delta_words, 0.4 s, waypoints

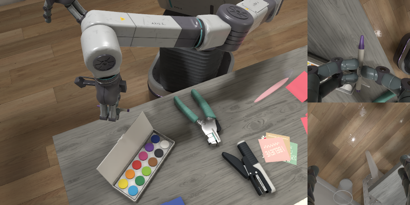R -254 555 644, 0 100 0, 93 0 -37, 126, tips 0 -75 146, 12 74 147, -12 74 147. L -108 644 400, -1 100 1, 16 -1 99, 2, tips 0 11 129, 12 -8 131, -12 -8 131. Camera 771, 0 84 55, 100 0 0

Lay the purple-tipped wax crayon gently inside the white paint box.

R up 1 tipaway 0 L right 42 up 1 near 40 tipaway 1 ccw 26 tipleft 1 close 2t500497498i500503499m500502499
